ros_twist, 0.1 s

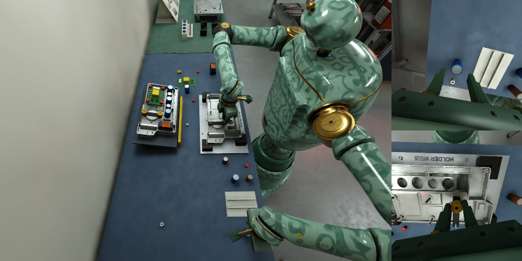R 368 25 105, -1 -1 -100, -26 97 0, 24. L 321 505 88, 0 0 -100, 1 -100 0, 47. Base. Camera 504 557 819, 1 -55 -84, -100 0 -1

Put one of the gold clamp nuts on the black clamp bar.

right_twist: {linear: {x: 0.001, y: -0.001, z: 0.003}, angular: {x: 0.00, y: 0.00, z: 0.00}}
right_gripper: {position: 0.014}
left_twist: {linear: {x: 0.000, y: 0.000, z: 0.000}, angular: {x: 0.00, y: 0.00, z: 0.00}}
left_gripper: {position: 0.047}
cmd_vel: {linear: {x: 0.000, y: 0.000}, angular: {z: 0.00}}
